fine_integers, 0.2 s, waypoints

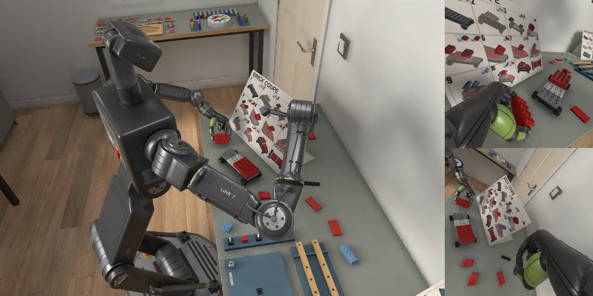R 444 -266 322, 0 0 -100, 77 64 0, 0, tips 17 41 106, 20 50 107, 6 44 64, -10 43 57, -22 42 52. L 412 171 42, -34 -64 -69, -88 47 0, 39, tips 15 -10 124, 16 -82 126, 7 -45 63, -10 -43 56, -22 -42 51. Base. Camera -157 -867 1061, 35 65 -68, 85 -52 -5
44370,-26610,32247,13276,28468,72,0,1663,4125,10615,1957,5026,10745,638,4433,6381,-1020,4282,5697,-2170,4179,5168,41176,17127,4207,12285,-20567,5226,3878,1531,-975,12444,1554,-8239,12551,662,-4466,6300,-1007,-4269,5599,-2205,-4231,5086,0,0,0

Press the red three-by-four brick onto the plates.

44372,-26625,32245,13277,28473,88,13,2061,6118,9116,2346,3218,9243,635,4434,6394,-1028,4285,5696,-2189,4175,5177,41064,17100,3114,12229,-20484,5276,2387,1679,-3142,12152,1696,-6074,12253,662,-4468,6291,-1052,-4217,5659,-2169,-4232,5073,-10,0,1
